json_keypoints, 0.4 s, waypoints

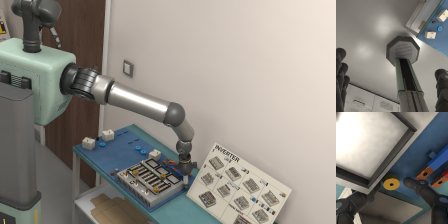R 380 -646 30, 14 -18 -97, 96 27 9, 32, tips 0 -26 145, 23 103 129, 0 25 146, -23 98 133. L 438 209 547, 0 0 -100, 0 -100 0, 126, tips 0 76 145, 23 -74 147, 0 -74 147, -23 -74 147. Base. Camera -1084 -878 1239, 84 22 -49, 33 -93 14
{"right": {"points": [362.3, -623.8, 146.4, 354.5, -652.6, 27.2, 404.7, -638.5, 32.0], "thumb": [0.0, -25.6, 144.5], "index": [23.0, 102.6, 129.1], "middle": [0.0, 24.5, 146.2], "ring": [-23.0, 97.9, 133.3]}, "left": {"points": [437.8, 208.8, 666.9, 437.7, 135.9, 546.8, 437.5, 282.0, 547.0], "thumb": [0.0, 75.7, 144.9], "index": [23.0, -74.1, 146.5], "middle": [0.0, -74.1, 146.5], "ring": [-23.0, -74.1, 146.5]}, "base": [0.0, 0.0, 0.000]}

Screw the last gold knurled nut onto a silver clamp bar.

{"right": {"points": [361.9, -624.3, 146.3, 359.9, -650.8, 27.5, 399.1, -639.8, 31.4], "thumb": [0.0, -19.6, 144.5], "index": [23.0, 101.9, 129.3], "middle": [0.0, 18.5, 146.2], "ring": [-23.0, 102.5, 128.6]}, "left": {"points": [437.6, 208.9, 667.0, 437.5, 135.8, 547.0, 437.4, 281.9, 547.0]}, "base": [0.3, 0.0, 0.000]}
